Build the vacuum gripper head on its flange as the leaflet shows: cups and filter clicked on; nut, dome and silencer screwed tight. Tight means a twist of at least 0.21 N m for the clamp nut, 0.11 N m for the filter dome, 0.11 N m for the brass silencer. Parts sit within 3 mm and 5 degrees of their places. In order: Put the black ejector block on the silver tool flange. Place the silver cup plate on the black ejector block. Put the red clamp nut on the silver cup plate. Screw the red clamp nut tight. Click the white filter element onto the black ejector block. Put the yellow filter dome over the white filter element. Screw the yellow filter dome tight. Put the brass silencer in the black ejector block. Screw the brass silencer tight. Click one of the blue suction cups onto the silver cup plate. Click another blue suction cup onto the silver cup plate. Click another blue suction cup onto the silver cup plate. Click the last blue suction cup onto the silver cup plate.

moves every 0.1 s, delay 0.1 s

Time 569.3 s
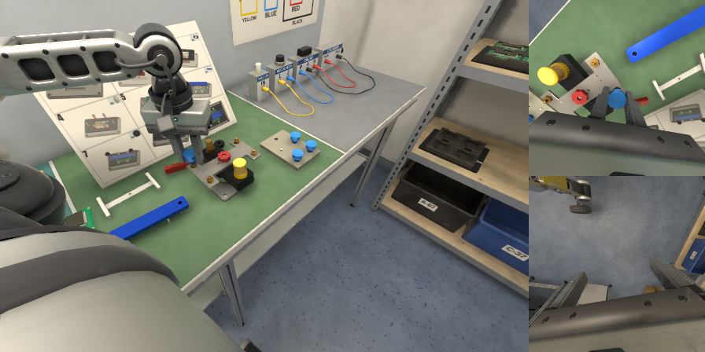C545 R621556241500600500540500592110e601489172 L463583348500600500400500508027e399526316 E536546

L501504501
hold
L502503500
L502503499
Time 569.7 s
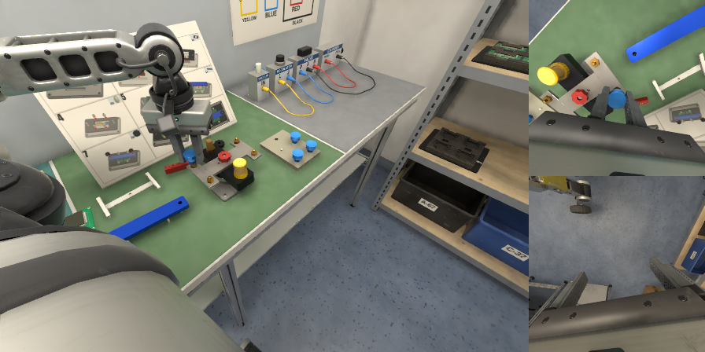C545 R621556241500600500540500592110e601489172 L463583348500600500400499508027e399527316 E536546

hold
L501503498
L500503497
L500504497
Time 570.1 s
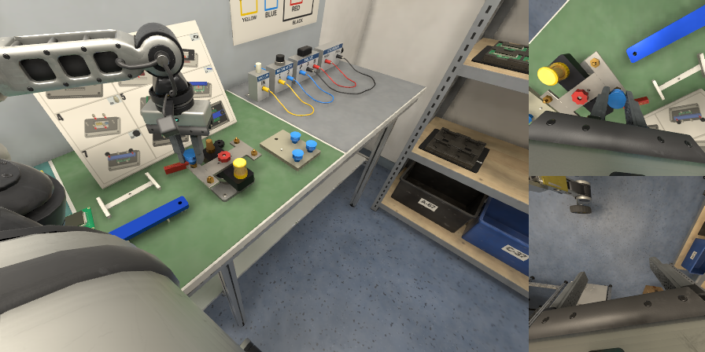C545 R621556241500600500540500592110e601489172 L463583348500600501400499508027e399527316 E536546

L499504497
L499503499
hold
L500504500
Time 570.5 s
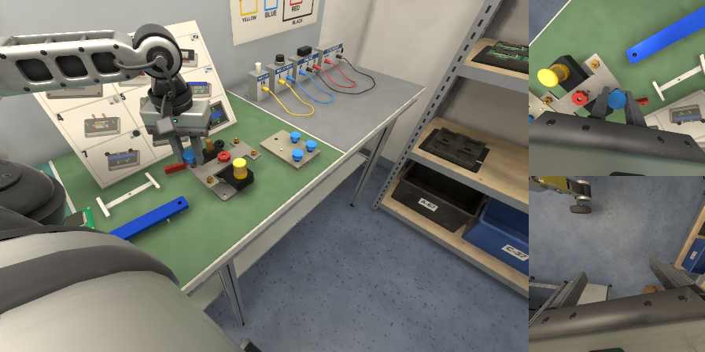C545 R621556241500600500540500592110e601489172 L463583348500600501400500508027e398526315 E536546

hold
L500503500
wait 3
L499504500
hold
L498503501
L497503502
L496504502
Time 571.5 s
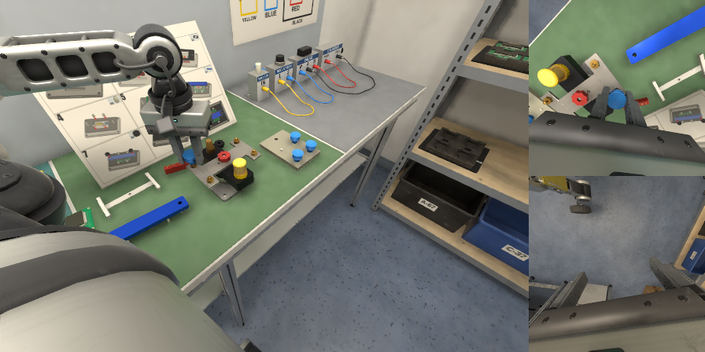C545 R621557241500600500540500592110e601489172 L463583348500600500400500508027e398526315 E536546

L496504503
L498503502
L499502501
L499502501500500500500
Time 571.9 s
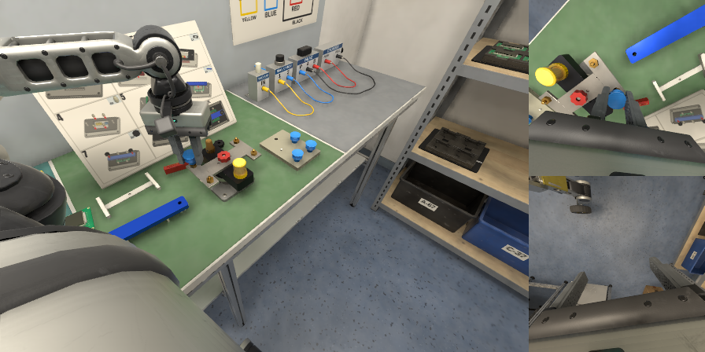C545 R621556241500600500540500592110e601489172 L463584348500600500400500508027e398526315 E536546

L499503501
L499503500
L500503500500500500500
L500502500499500499500
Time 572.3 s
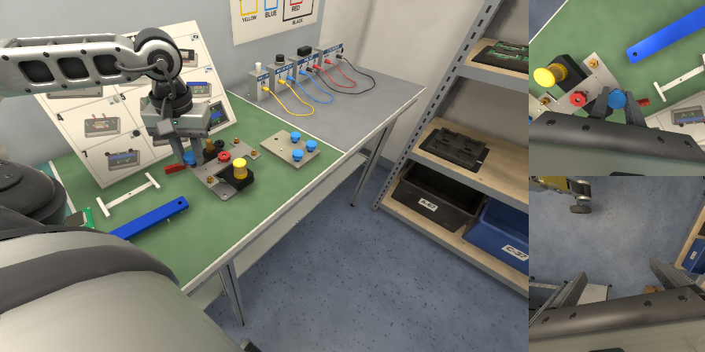C545 R621556241500600500540500592110e601489172 L463585348501600500400501508027e398526315 E536546

L500502500
L500503500
L500504500
hold
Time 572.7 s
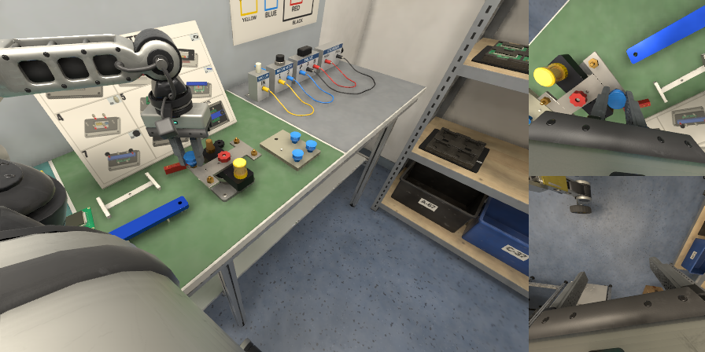C545 R621556241500600500540500592110e601489172 L463585348502600499400502508027e398526315 E536546

L500505499499500500500
hold
hold
L500504498499500500500
L500504499
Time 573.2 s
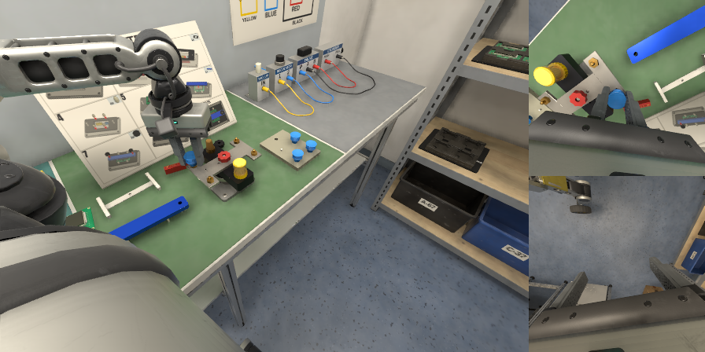C545 R621557241500600500540500592110e601489172 L463585349502600499400502508027e398526315 E536546

L500500500500500500500
hold
hold
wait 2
L500500500500500500519
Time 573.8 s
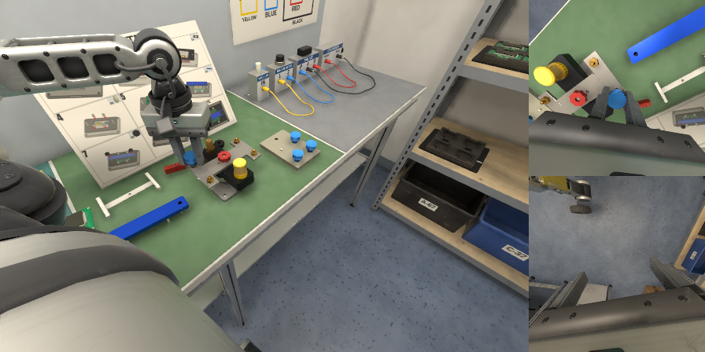C545 R621556241500600500540500592110e601489172 L463585348502600498400503508027e398526315 E536546

hold
hold
hold
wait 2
L500496500
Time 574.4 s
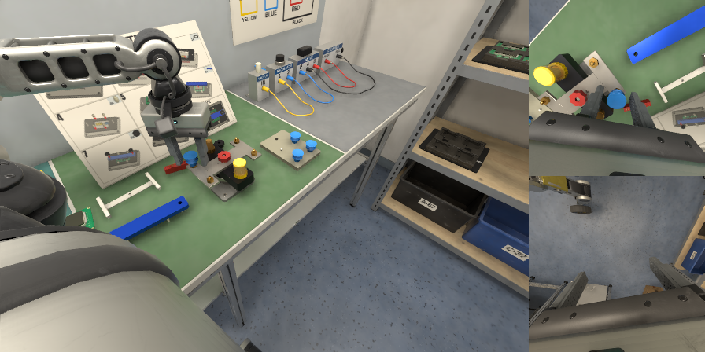C545 R621556241500600500540500592110e601489172 L463585348502600498400503508046e398526315 E536546

L500489500
L500477500
L501467501
L510461504500501500500
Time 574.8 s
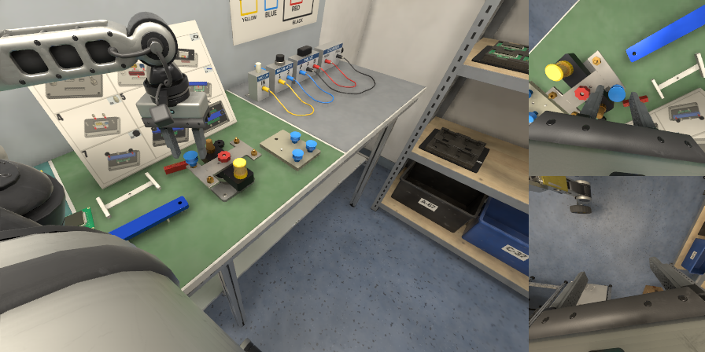C545 R621556241500600500540500592110e601489172 L463578348503600499400503508046e398526315 E536546

L522460509500503501500
L540470515500505501500
L554483519500506501500e556524548
L563502521501507501500e560512542
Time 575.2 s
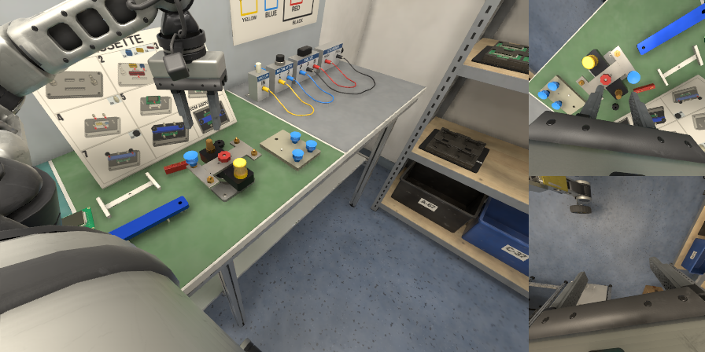C545 R621556241500600500540500592110e601489172 L475563353502600499401502513046e408532326 E536546

L566517522501507501500e556502532
L566531522501507500500e556502525
L566540522501508500500e557508519
L561545521501508500500
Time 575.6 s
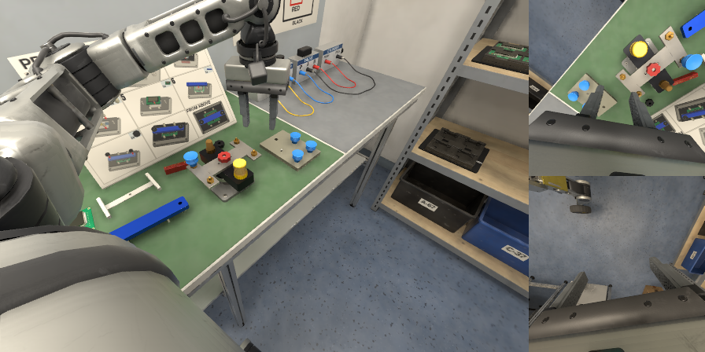C545 R621557241500600500540500592110e601489172 L503572362500600499403501523046e434536340 E536546

L554544519502506500500
L538540513502504500500
L522533508501503500500
L509522504
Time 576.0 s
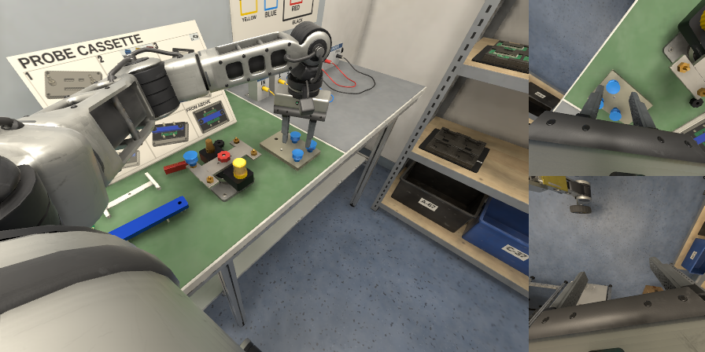C545 R621556241500600500540500592110e601489172 L523589368499600500405499531046e455541344 E536546

L503512501
L500505500
hold
hold
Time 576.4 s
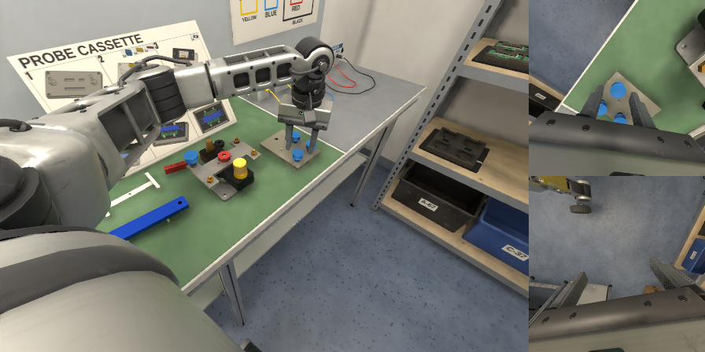C545 R621556241500600500540500592110e601489172 L525593369499600500405499532046e458543343 E536546

hold
L499502501
L499505501
L499507500
L499509500
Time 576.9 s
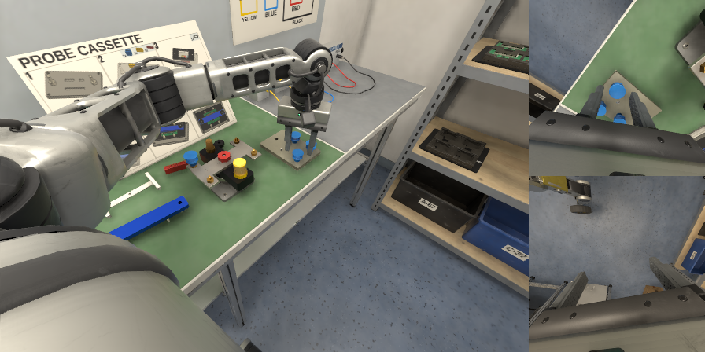C545 R621556241500600500540500592110e601489172 L524594369500600500405499532046e457544343 E536546

L499509500
L499509500
L500509500
L500509500
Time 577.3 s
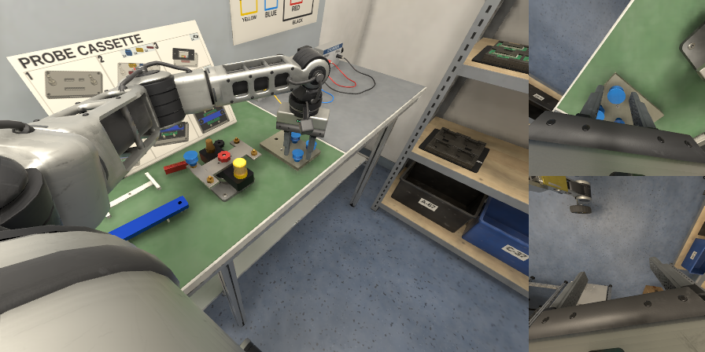C545 R621556241500600500540500592110e601489172 L524598369499600500405499532046e457545343 E536546

L500506499
L500503499
L500501500
hold
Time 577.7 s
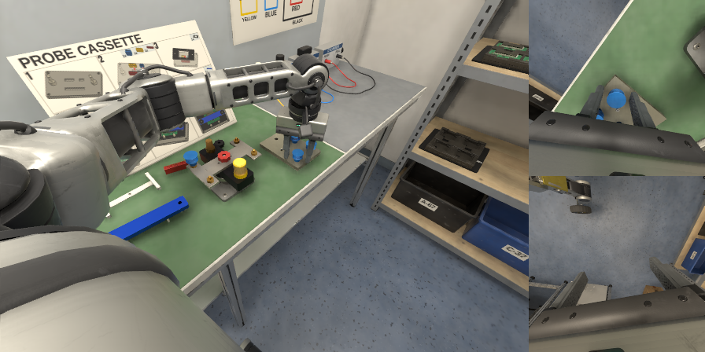C545 R621556241500600500540500592110e601489172 L524600369500600500405500532046e457546343 E536546

L501500500500500499460
L501500500500500499460
L500500500500500500460
L500500500500500500490
